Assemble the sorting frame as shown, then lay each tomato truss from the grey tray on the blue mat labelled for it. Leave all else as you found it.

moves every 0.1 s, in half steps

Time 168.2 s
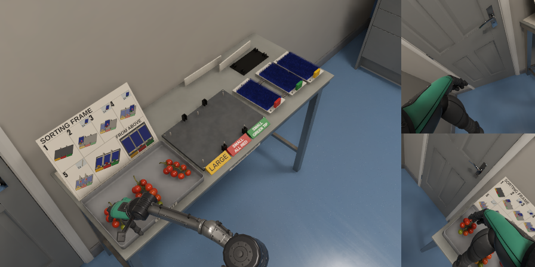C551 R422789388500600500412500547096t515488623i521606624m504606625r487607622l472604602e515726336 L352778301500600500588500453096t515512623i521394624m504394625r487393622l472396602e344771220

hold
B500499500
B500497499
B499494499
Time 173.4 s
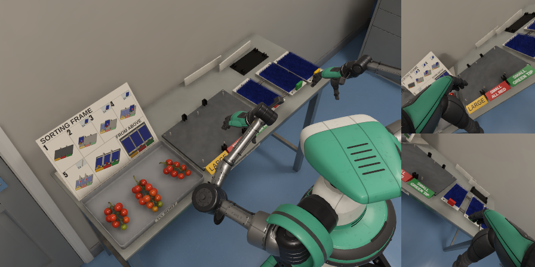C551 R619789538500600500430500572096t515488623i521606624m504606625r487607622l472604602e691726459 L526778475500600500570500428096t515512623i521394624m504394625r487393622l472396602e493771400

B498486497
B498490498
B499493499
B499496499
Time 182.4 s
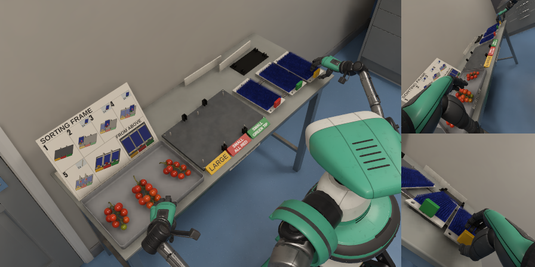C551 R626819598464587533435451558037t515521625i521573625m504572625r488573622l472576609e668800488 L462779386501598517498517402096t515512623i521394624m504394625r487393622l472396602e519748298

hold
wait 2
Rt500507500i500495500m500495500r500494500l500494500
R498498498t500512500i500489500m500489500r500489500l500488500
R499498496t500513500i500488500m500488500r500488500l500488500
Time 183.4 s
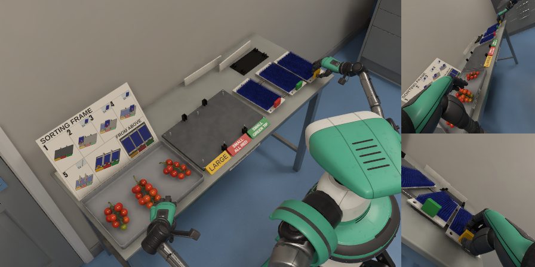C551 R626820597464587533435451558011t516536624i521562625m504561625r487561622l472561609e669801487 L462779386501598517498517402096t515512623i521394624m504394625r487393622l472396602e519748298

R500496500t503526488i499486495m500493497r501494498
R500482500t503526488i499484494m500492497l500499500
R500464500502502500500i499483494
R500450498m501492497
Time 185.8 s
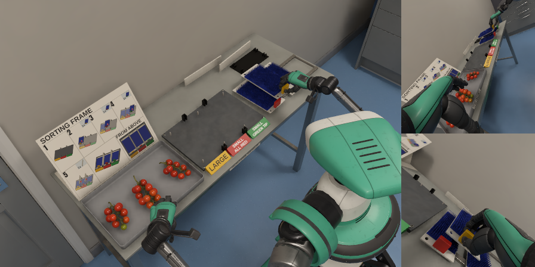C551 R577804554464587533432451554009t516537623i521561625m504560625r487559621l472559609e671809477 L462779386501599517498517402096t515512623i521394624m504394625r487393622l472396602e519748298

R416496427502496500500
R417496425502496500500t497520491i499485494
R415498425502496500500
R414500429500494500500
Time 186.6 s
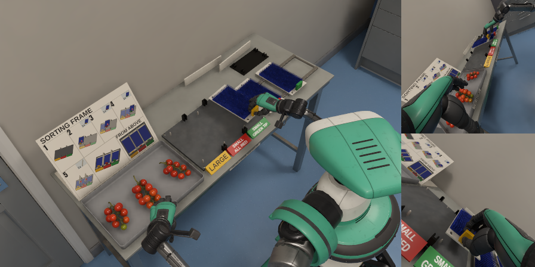C551 R540804522462587532429451550009t515537623i521561625m504560625r487559622l472559609e646819478 L462779386501599517498517402096t515512623i521394624m504394625r487393622l472396602e519748298

R416502427502496500500
R416500427502496500500
R417498425502496500500
R416496427502496500500
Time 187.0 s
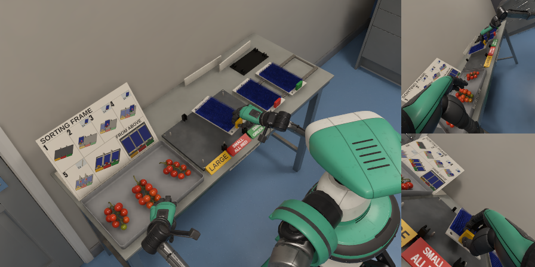C551 R522804506463587531427452548009t515537623i522561625m504560625r487559622l472559609e628821474 L462779386501599517498517402096t515512623i521394624m504394625r487393622l472396602e519748298

R418496430502496500500
R419498432502496502500e437482506
R423504435502496502500e450466532
R435512444e458464531
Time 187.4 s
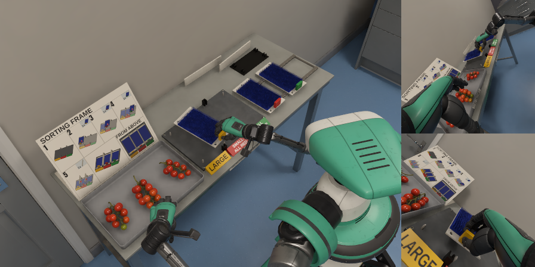C551 R504805490462587531425451546009t515537623i522561625m504560625r487560622l472559609e613818475 L462779386501598517498517402096t515512623i521394624m504394625r487393622l472396602e519748298

R447518453e464468523
R459520464e472476516
R469518472t499523491i499484494r501493497e479488503
R483510484
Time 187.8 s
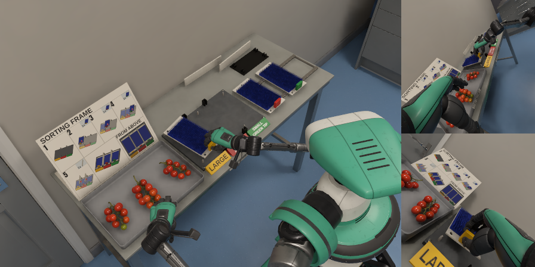C551 R494809482462587531425451545009t515537623i522561625m504560625r487560622l472559609e606813478 L462779386501598517498517402096t515512623i521394624m504394625r487393622l472396602e519748298

hold
hold
Rt499522491i498485494r501494497
hold
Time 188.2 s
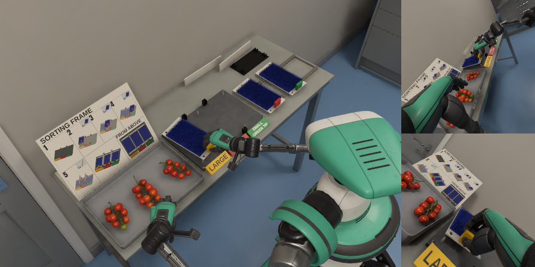C551 R493809481462587530425451545009t515537623i521561625m504560625r487559621l472559609e606813477 L462779386501598517498517402096t515512623i521394624m504394625r487393622l472396602e519748298

Rt499520492i499486495
hold
R500502498500506502500m500495498r501496498
R501506496497512503500
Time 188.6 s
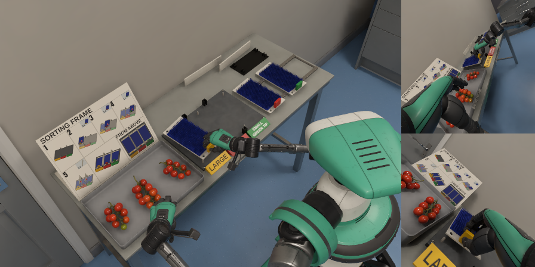C551 R493810481462587531426451547009t515537623i521561625m504560624r488559621l472559609e606813477 L462779386501598517498517402096t515512623i521394624m504394625r487393622l472396602e519748298

R499508496497514503500
R499508496499512504500
R500510498500508502500
R500510500t499519493r500496498
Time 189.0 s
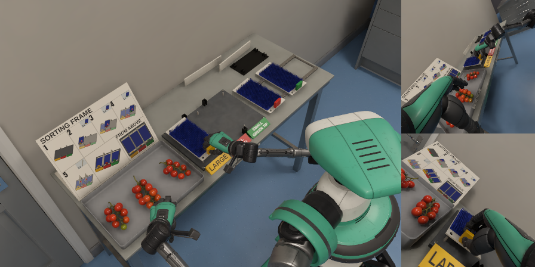C551 R493812480463587532431452554009t515537623i521561625m504560625r488560621l472559609e604814474 L462779386501598517498517402096t515512623i521394624m504394625r487393622l472396602e519748298

R500506500
hold
hold
Rt500518493
hold
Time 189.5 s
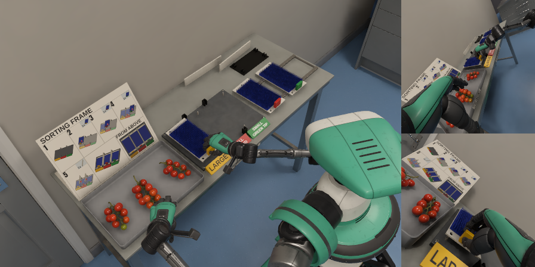C551 R493813480463588532431452554009t515537624i521561625m504560625r487560621l472559609e605815473 L462779386501598517498517402096t515512623i521394624m504394625r487393622l472396602e519748298

hold
R502496500
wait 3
R500504498502500502500
R498510498499502504500
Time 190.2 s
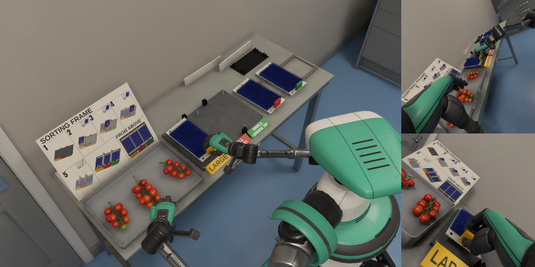C551 R493814480463587532432451555009t515537623i521561625m504560625r487560621l472559609e605815473 L462779386501598517498517402096t515512623i521394624m504394625r487393622l472396602e519748298

R500512498499502504500
R500512498
R502514498
R502514500
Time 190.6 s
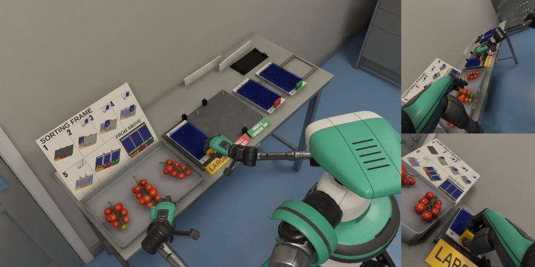C551 R493817480462587531433451555009t515537623i521561625m504560625r487560621l472559609e606816472 L462779386501598517498517402096t515512623i521394624m504394625r487393622l472396602e519748298

R500514500
R500514498
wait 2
R500502500500500500500t500514495i499489496m501496498r501497499
Rt500505499i500496499m500498500r500499500
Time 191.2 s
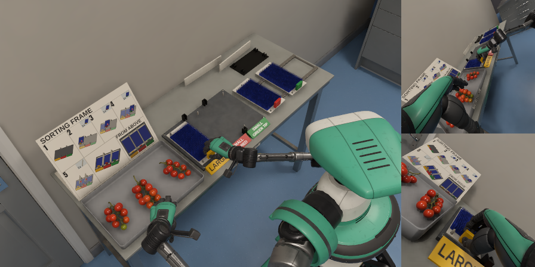C551 R493819480462587531433451556009t515537623i521561625m504560625r487560621l472559609e607817472 L462779386501598517498517402096t515512623i521394624m504394625r487393622l472396602e519748298

Rt500499500i500501500m500501500r500501500l500501500
Rt500499500i500501500m500501500r500501500l500502500
Rt500498500i500501500m500502500r500502500l500503500
Rt500497500i500502500m500502500r500502500l500503500
Rt500492500i500505499m500505499r500506500l500507500
Rt500486500i500510499m500510500r500510500l499513500
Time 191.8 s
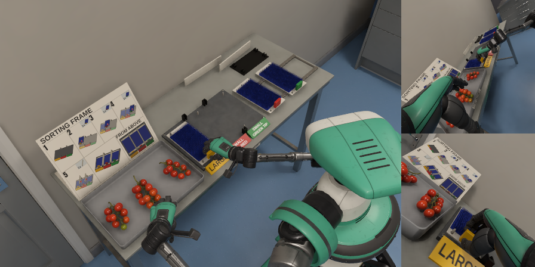C551 R493820480462587531433451555018t515532624i521565625m504564625r487564621l472564609e607817472 L462779386501598517498517402096t515512623i521394624m504394625r487393622l472396602e519748298

Rt500489501i500507500l500510500
Rl501507500
Rt500495501r500502500
Rt500494501
hold
Rt500493501
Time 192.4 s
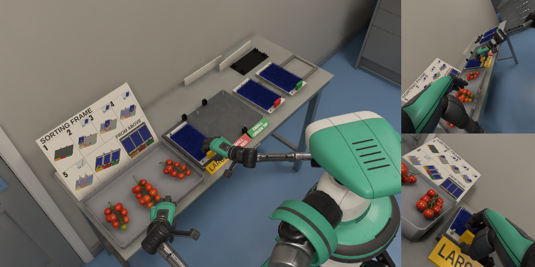C551 R493820480462587531433451555033t515525624i521572625m504573625r487573621l473575609e607817472 L462779386501598517498517402096t515512623i521394624m504394625r487393622l472396602e519748298

R502498498t500492501
R504478499
R508456502t500491501
R523440518t500496500e503482530
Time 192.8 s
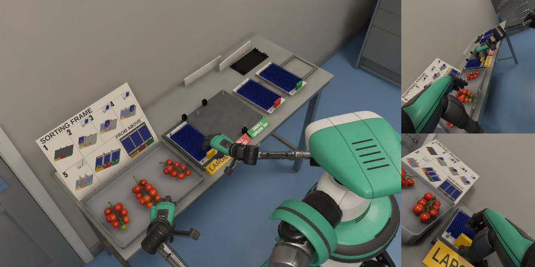C551 R494814481462587531433451555041t515517625i521572625m504573625r487573621l473575609e606816472 L462779386501598517498517402096t515512623i521394624m504394625r487393622l472396602e519748298

R542442538t500502500e524478549
R563466557t500504499e553488547
R576490564e575498540
R579500567e587498534
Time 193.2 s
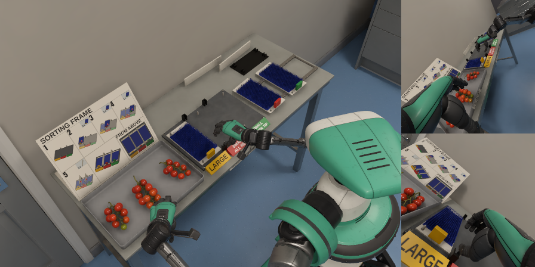C551 R508808493462587531433451555037t515521624i521572625m504573625r487573621l473575609e617813482 L462779386501598517498517402096t515512623i521394624m504394625r487393622l472396602e519748298

R579500567e589494531
R579498569e590488527
R579500569e593482523
R580500570e596474520
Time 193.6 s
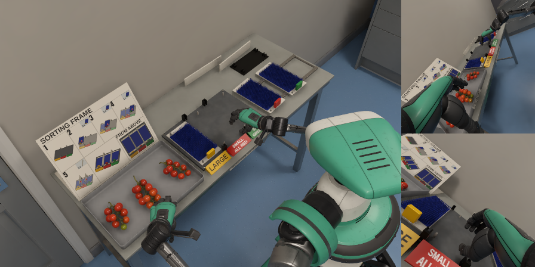C551 R525808509462587531433451555037t515521624i521572625m504573625r487573621l473575609e636811488 L462779386501598517498517402096t515512623i521394624m504394625r487393622l472396602e519747298

R582500570e599466516
R581500568e598458512
R579502567e595452507
R579502569e591444505
